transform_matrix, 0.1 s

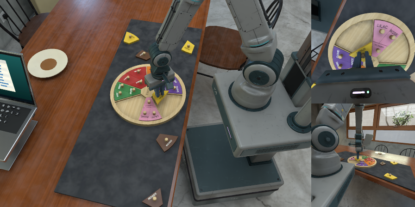R 406 -88 794, 0 1 -100, 93 36 1, 11. Base. Camera 499 556 1661, -7 -56 -82, -99 13 -1
matrix: -0.363 0.932 0.004 0.406 0.932 0.363 0.010 -0.088 0.008 0.007 -1.000 0.794; gripper: 0.011
base: 0.000 0.000 0.000

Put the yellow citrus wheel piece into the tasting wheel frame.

matrix: -0.362 0.932 0.004 0.406 0.932 0.362 0.010 -0.089 0.008 0.007 -1.000 0.779; gripper: 0.000
